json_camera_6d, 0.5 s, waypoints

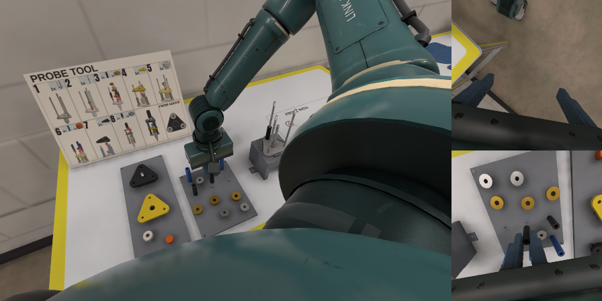R -41 62 587, 0 66 75, -91 32 -28, 13. L -431 371 186, 0 66 75, -48 66 -58, 110. Base. Head -45 49. Camera 1367, 0 -66 -75
{"right": {"position": [-0.041, 0.062, 0.587], "rotation": [0.424, 0.680, -0.598, -0.905, 0.319, -0.280], "gripper": 0.013}, "left": {"position": [-0.431, 0.371, 0.186], "rotation": [0.880, 0.356, -0.316, -0.476, 0.663, -0.578], "gripper": 0.110}, "base": [0.000, 0.000, 0.000], "head": [-0.781, 0.848]}

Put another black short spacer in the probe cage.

{"right": {"position": [-0.029, -0.070, 0.444], "rotation": [0.424, 0.680, -0.599, -0.906, 0.320, -0.278], "gripper": 0.000}, "left": {"position": [-0.431, 0.371, 0.186], "rotation": [0.880, 0.356, -0.315, -0.476, 0.663, -0.578], "gripper": 0.110}, "base": [0.000, 0.000, 0.000], "head": [-0.780, 0.848]}
